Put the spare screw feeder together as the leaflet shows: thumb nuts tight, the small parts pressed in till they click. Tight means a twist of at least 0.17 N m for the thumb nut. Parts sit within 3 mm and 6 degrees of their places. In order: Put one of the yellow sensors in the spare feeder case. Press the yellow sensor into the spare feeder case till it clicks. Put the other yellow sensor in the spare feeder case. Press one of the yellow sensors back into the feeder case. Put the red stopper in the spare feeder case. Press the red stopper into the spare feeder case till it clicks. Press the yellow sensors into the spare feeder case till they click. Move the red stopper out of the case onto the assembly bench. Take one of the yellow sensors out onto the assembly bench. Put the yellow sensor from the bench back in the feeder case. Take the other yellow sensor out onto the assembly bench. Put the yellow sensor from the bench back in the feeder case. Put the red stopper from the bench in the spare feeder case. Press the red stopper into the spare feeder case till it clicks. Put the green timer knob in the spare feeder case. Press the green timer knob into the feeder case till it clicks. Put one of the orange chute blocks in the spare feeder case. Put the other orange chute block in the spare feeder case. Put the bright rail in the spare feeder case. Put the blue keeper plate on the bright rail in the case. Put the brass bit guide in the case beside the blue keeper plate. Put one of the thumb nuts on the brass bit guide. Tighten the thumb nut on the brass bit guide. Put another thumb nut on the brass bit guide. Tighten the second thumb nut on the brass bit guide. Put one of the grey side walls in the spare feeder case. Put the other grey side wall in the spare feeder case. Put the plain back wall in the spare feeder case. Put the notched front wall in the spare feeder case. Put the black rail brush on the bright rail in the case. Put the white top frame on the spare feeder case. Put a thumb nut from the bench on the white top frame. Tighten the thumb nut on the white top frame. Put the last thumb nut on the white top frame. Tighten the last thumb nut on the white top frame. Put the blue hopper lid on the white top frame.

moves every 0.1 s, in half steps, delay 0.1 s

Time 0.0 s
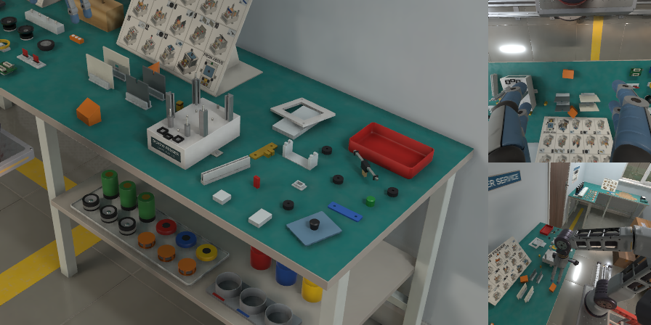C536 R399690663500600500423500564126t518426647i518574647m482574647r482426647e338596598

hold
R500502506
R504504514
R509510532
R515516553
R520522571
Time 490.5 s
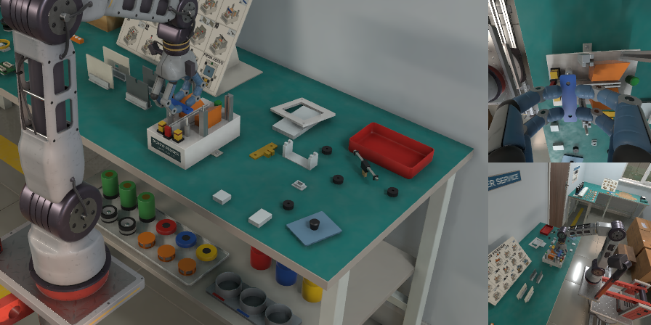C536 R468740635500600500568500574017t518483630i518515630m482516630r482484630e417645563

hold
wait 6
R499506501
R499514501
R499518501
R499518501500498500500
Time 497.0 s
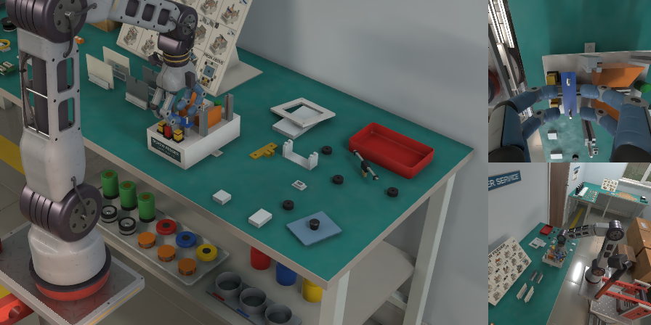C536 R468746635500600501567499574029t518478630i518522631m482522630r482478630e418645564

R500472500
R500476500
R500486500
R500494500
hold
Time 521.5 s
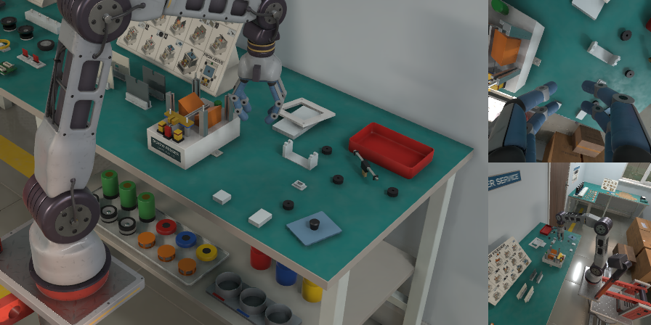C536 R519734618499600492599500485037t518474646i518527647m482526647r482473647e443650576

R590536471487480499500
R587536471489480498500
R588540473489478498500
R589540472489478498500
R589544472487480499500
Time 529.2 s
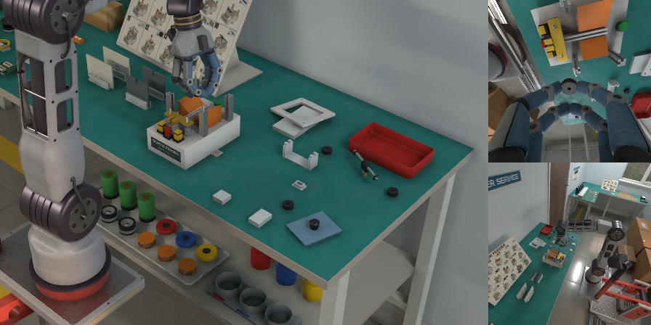C536 R477723629518596480576500565018t518483645i518517645m482505641r482495641e416645563

R434520541501492501500
R457540531500494503500
R477552520
R492548512
R498536506
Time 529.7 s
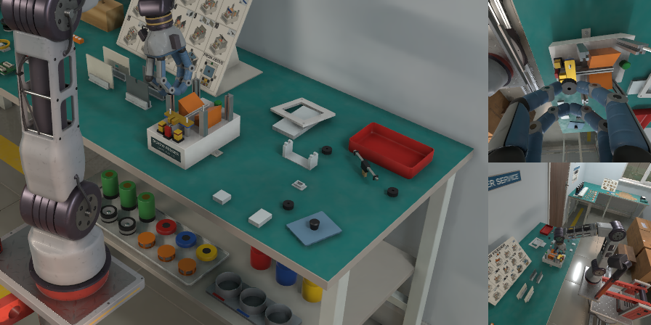C536 R465731637518596481572500569018t518483645i518517645m482505641r482495641e417645566

R499518501
hold
R500500500
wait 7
R499502501
R499506501
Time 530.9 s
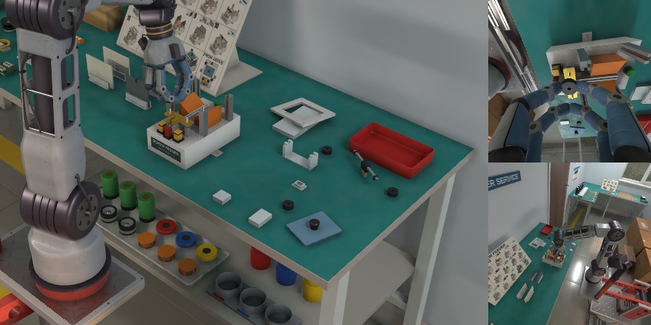C536 R465735637518597481572500569018t518483645i518517645m482505641r482495641e417645567

R499510501
R500514503
R500516503
R499518501
R500514500
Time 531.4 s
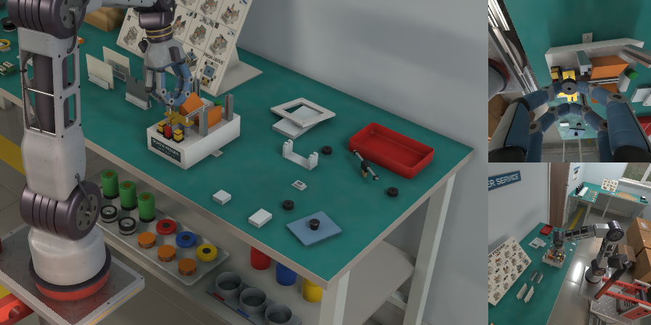C536 R465738638518597481572500569018t518483645i518517645m482505641r482495641e418645568

R500508500
hold
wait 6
R500502500
R500504500
R500504500
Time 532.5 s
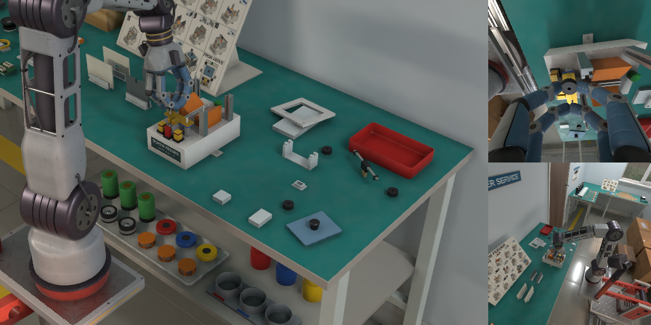C536 R465739638518597481572500569018t518483645i518517645m482505641r482495641e418645569

R499504501
R497506500
R499506499
hold
hold
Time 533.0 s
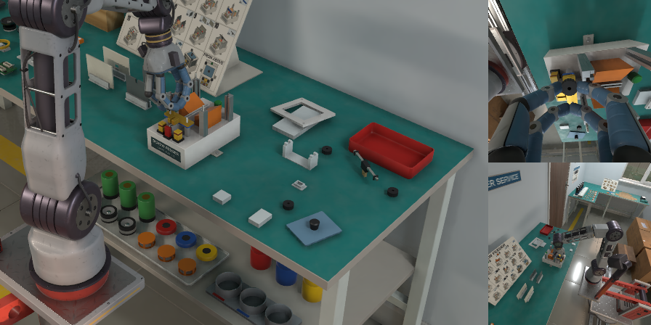C536 R465740638518597482572500569018t518483645i518517645m482505641r482495641e418645569

hold
hold
hold
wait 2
R501504499
R503504497
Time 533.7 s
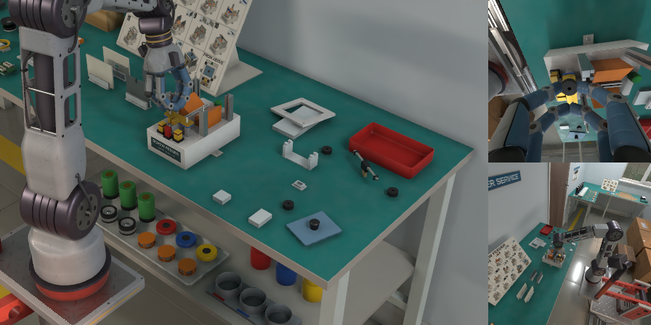C536 R465740638518597482572500569018t518483645i518517645m482505641r482495641e418645569

hold
hold
hold
hold
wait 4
R501504499499504499500
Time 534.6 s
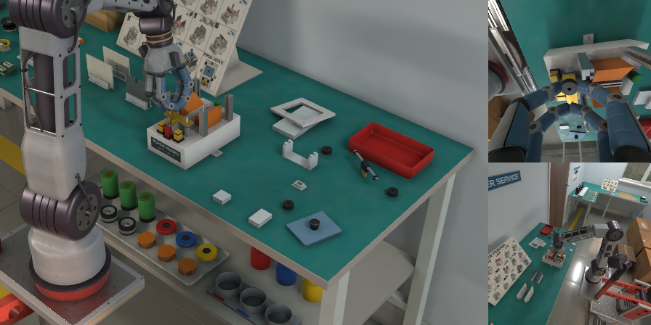C536 R465740638518597482572500569018t518483645i518517645m482505641r482495641e418645569

R501504499499510499500
R500504497499520499500
R500504497500530500500
R497504497500536500500
R497502497500536500500
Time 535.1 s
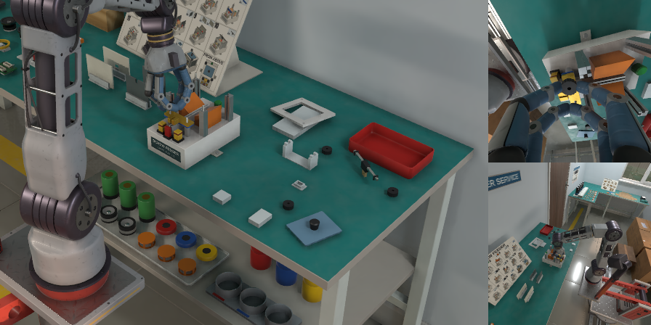C536 R464741637514597479584500555018t518483645i518517645m482505641r482495641e419645570

R497500497500536500500
R497500497500538500500
R497500500500538500500
R497500500500536500500
R496500499500536500500
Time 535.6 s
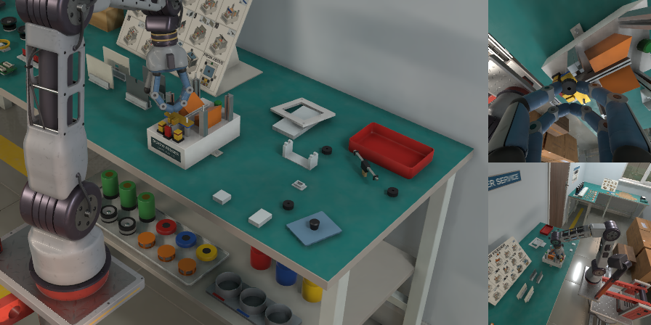C536 R463741637507597475597500526018t518483645i518517645m482505641r482495641e421646573

R496498499500536500500
R496500499500536500500
R496500499500536500500
R496502499500538500500
R496502502500538500500
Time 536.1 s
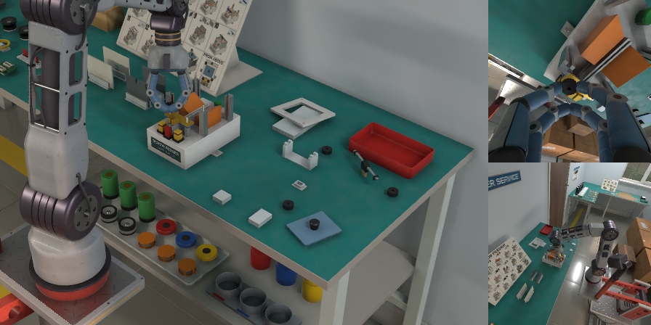C536 R462740636499597474600500494018t518483645i518517645m482505641r482495641e422646574

R496502502500536500500
R496500502499536501500
R496500502499536501500
R496500502500536500500
R496498502501536499500
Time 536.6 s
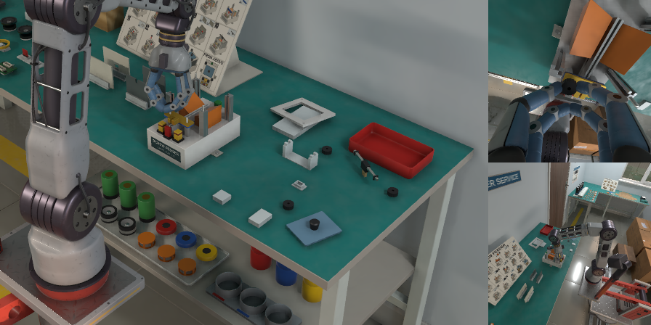C536 R461741637490596475593500463018t518483645i518517645m482505641r482495641e423646575

R497498503500536500500
R497500503500536500500
R499500501500532500500
R499500501500526500500
R499502501500516500500
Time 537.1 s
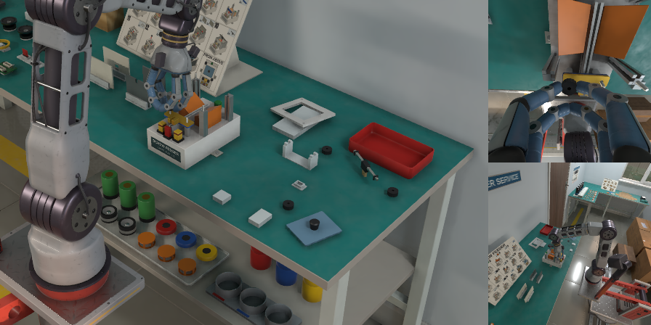C536 R460741637484597479579500438018t518483645i518517645m482505641r482495641e424646575

R499500501500508500500
R500500500
hold
hold
hold
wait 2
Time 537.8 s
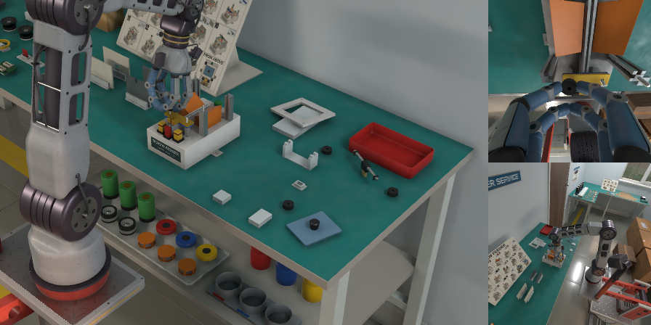C536 R460741637483597480577500436018t518483645i518517645m482505641r482495641e424646575

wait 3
R500502500
R501504501
R501504501
hold
R500502500
hold
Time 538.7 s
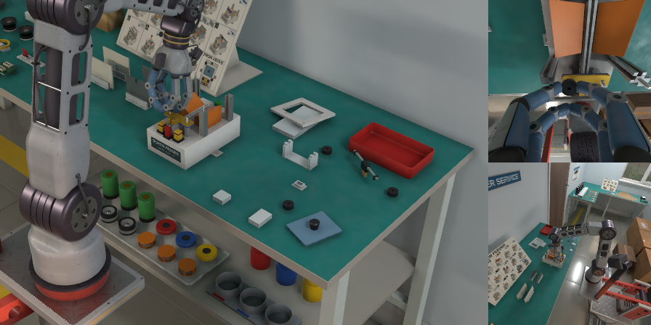C536 R460741637483597480577500436018t518483645i518517645m482505641r482495641e424646575

hold
hold
Rt500519492
hold
hold
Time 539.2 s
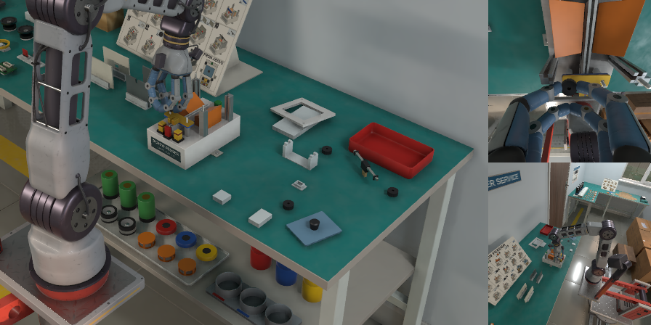C536 R460741637483597480577500436018t518483645i518516645m482505641r482495641e424646575

hold
hold
Rt500511496i500483493m500490496r500510496
Rt500501500i500498500m500499500r500501500
Rt500499500i500501500m500501500r500499500
hold
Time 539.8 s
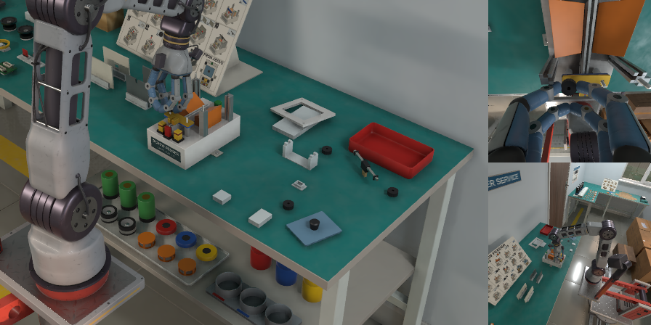C536 R460741637483597480577500436021t518481646i518518646m482507642r482493642e424646575

Rt500500499i500500499m500500499r500500499
Rt500499500i500500499m500501500r500499500
Rt500497500i500502500m500502500r500498500
Ri500503500m500502500r500498500
Ri500502500
Ri500501501m500508502r500492502
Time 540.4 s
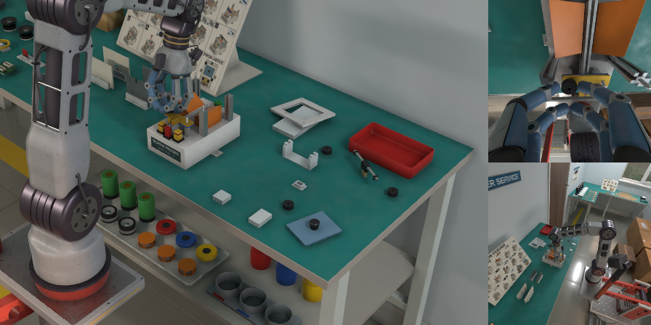C536 R460741637483597480577500436027t518478646i518521645m482509642r482491642e424646575

Ri500501501m500511504r500489504
Rt500500501i500502501m500511504r500489504
Rt500499501m500508503r500492503
hold
hold
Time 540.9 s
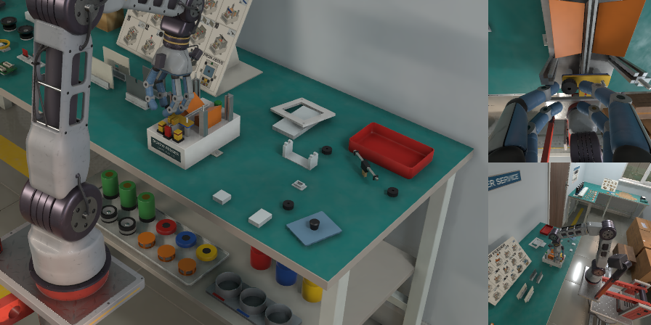C536 R460741637483597480577500436030t518477647i518523646m482521646r482479646e424646575

Rm500502500
Rr500499500
Rm500501500
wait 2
R499502499500496500500
R498502496500490500500
R500500497500478500500
R503500497500470500500
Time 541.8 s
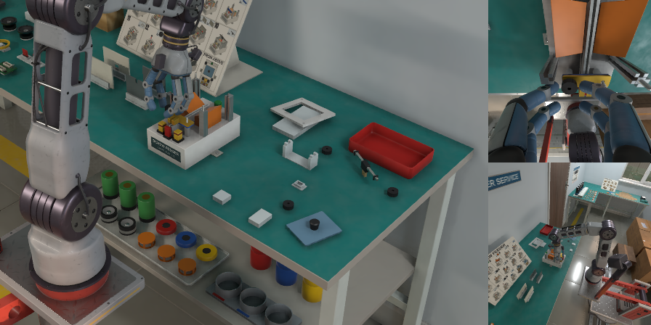C536 R460742637484597479579500439030t518477647i518523646m482523646r482477646e424646575

R503500497500464500500
R503502497500462500500
R504500498500460500500
R504500498500460500500
R504500498500462500500
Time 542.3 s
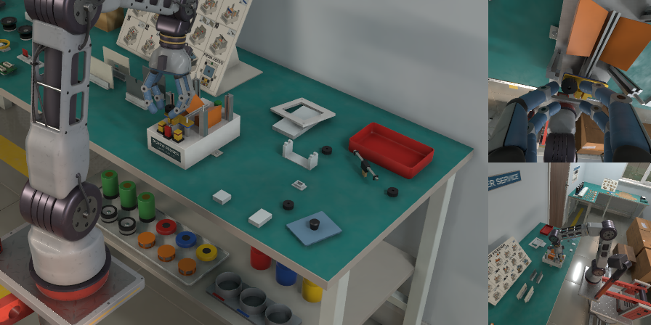C536 R461742636492597475594500467030t518477647i518523646m482523646r482477646e423646575

R504500498500462500500
R506502500500462500500
R504500501500460500500
R504502501500460500500
R504500501501462499500
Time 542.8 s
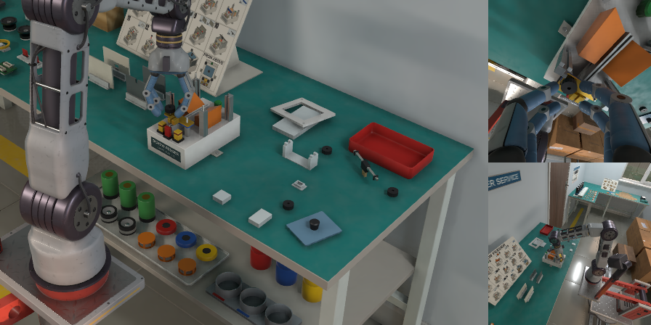C536 R462742636500596474600500501030t518477647i518523646m482523646r482477646e422646574

R504500501500462500500
R504500501500462500500
R504502501500462500500
R504500501500462500500
R503500503500460500500
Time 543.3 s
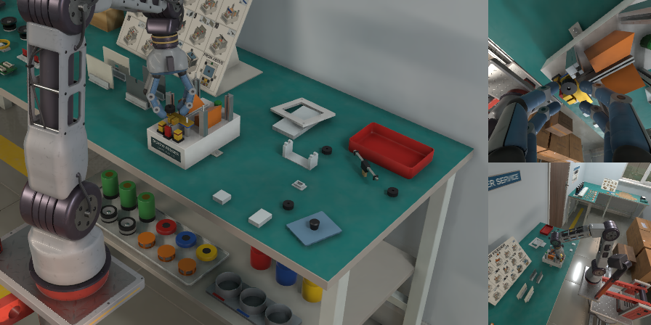C536 R464742636509597476594500533030t518477647i518523646m482523646r482477646e420646573

R504500501500460500500
R504502501500462500500
R503502503500462500500
R503500503500462500500
R501498501500466500500
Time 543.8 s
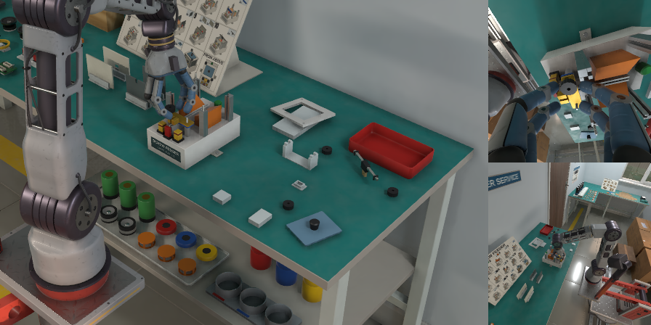C536 R465742637517597480578500563030t518477647i518523646m482523646r482477646e419645570

R501500501500474500500
R501500501500482500500
hold
hold
hold
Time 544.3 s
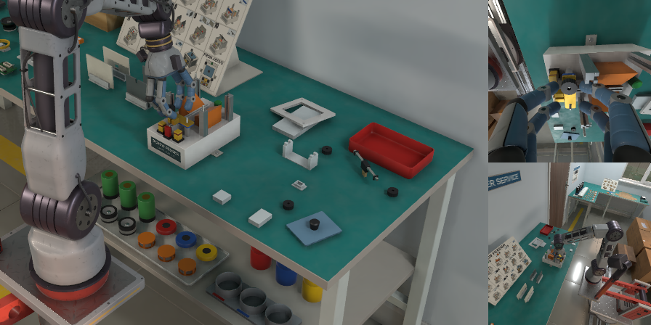C536 R465742637520597483566500575030t518477647i518523646m482523646r482477646e418645568

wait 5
Rt500503500i500498500m500497500r500503500
Rt500507500i500494500m500494500r500506500
Rt500505500i500491500m500491500r500509500
Rt500505500i500496500m500496500r500505500
Rt500500499i500501500m500495500r500505500
Rt500505498i500494498m500495498r500505498
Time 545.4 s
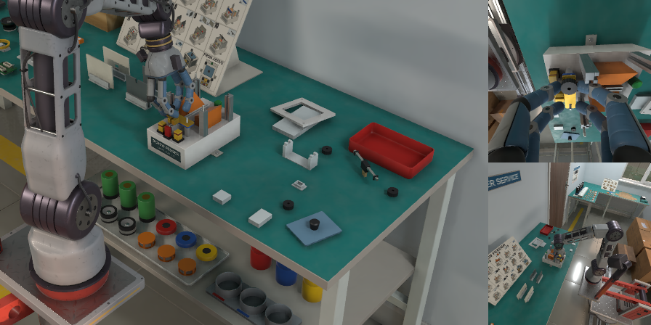C536 R465742637520597483566500575022t518481647i518519647m482516646r482484646e418645568

Rt500514495i500481493m500484493r500516493
Rt500522491i500470486m500474486r500526486
Rt500523489i500468483m500476486r500524486
Rt500524489i500467483m500480489r500520489
hold
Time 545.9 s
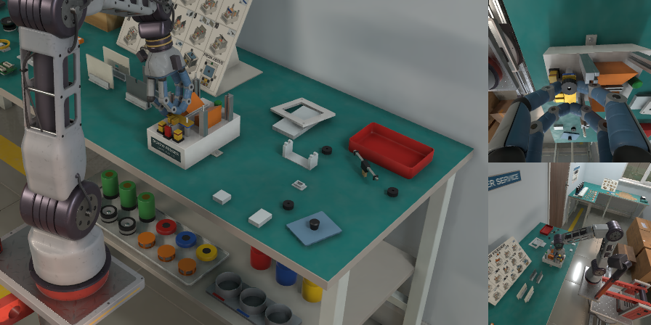C536 R465742637520597483566500575018t518483646i518517646m482505642r482495642e418645568

hold
R500500500500504500500
R499500499500510500500
R499500499500522500500
R499500499500532500500
R497500497500538500500
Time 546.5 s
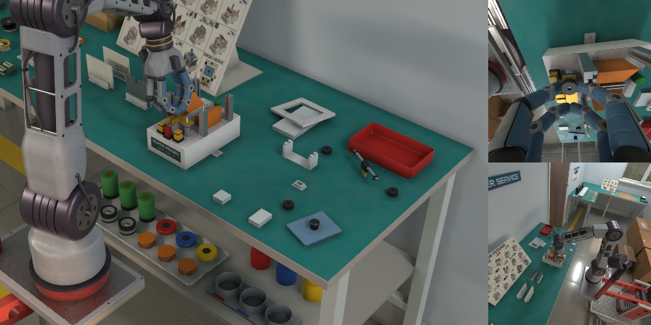C536 R465742637517597480575500566018t518483646i518517646m482505642r482495642e419645570

R496500499501540499500
R496500499501540499500
R497500497500540500500
R497500497500540500500
R496500499500542500500
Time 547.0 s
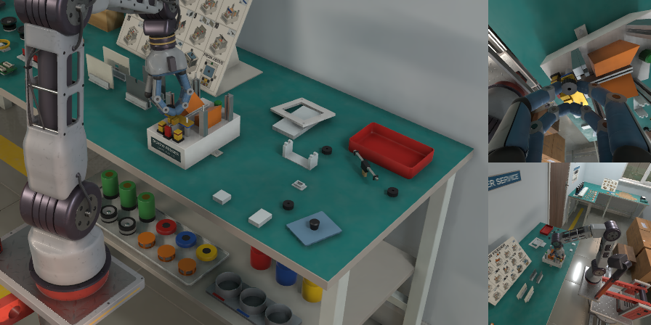C536 R464742636510597476593499536018t518483646i518517646m482505642r482495642e420646572

R496500499500542500500
R496500499500540500500
R496500499500540500500
R496500499500540500500
R497500500500540500500
